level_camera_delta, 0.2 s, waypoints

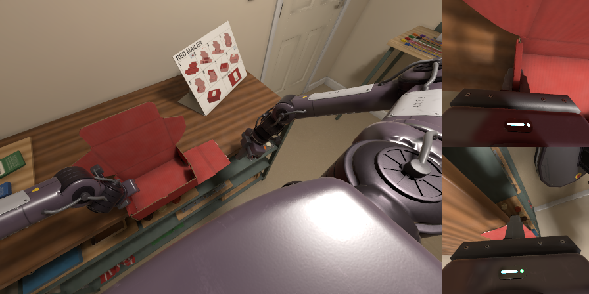R 77 634 380, -48 87 -11, 20 -2 -98, 0. L -344 628 223, -24 90 36, 83 0 56, 9. Base. Head -34 56. Camera 1518, 0 83 56, 100 0 0

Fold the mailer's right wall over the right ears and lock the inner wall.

R496505501499500501500 L499501500501500500491 B500500500
